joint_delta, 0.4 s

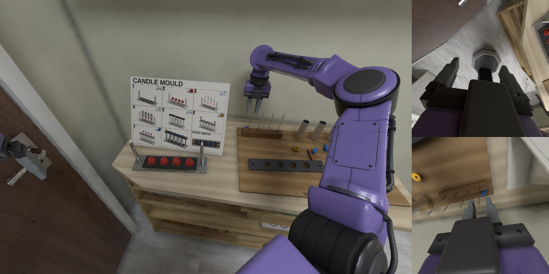R joints 146 54 15 67 -24 -97 -117, 518 -557 1005, 0 0 -100, 69 73 0, 26. L joints 158 14 23 90 5 -90 49, 512 185 1106, 0 0 -100, 0 -100 0, 94. Torso joints 705. Base. Head -34 43. Camera 119 -47 1426, 60 -41 -69, -56 -83 0

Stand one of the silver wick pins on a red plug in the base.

R490511499515479530494500 B500500500
